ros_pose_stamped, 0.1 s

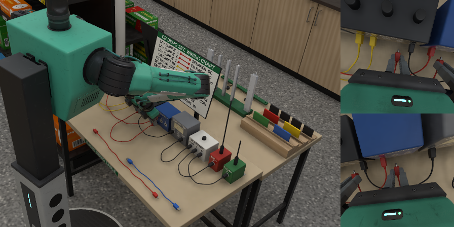R 528 -64 53, 33 -7 -94, -22 -98 0, 14. L 555 65 53, 34 -7 -94, -21 -98 -1, 14. Base. Camera -738 -1046 1335, 65 46 -60, 61 -79 7
right_pose: {position: {x: 0.5283, y: -0.0642, z: 0.0529}, orientation: {x: 0.979, y: -0.110, z: 0.173, w: 0.017}}
right_gripper: {position: 0.0139}
left_pose: {position: {x: 0.5553, y: 0.0647, z: 0.0531}, orientation: {x: 0.979, y: -0.103, z: 0.173, w: 0.016}}
left_gripper: {position: 0.0139}
base: {forward: 0.0000, left: 0.0000, turn_left: 0.000}

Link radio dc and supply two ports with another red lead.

right_pose: {position: {x: 0.5349, y: -0.0655, z: 0.0521}, orientation: {x: 0.979, y: -0.105, z: 0.174, w: 0.020}}
right_gripper: {position: 0.0000}
left_pose: {position: {x: 0.5616, y: 0.0641, z: 0.0532}, orientation: {x: 0.979, y: -0.103, z: 0.173, w: 0.016}}
left_gripper: {position: 0.0000}
base: {forward: 0.0002, left: 0.0000, turn_left: 0.000}
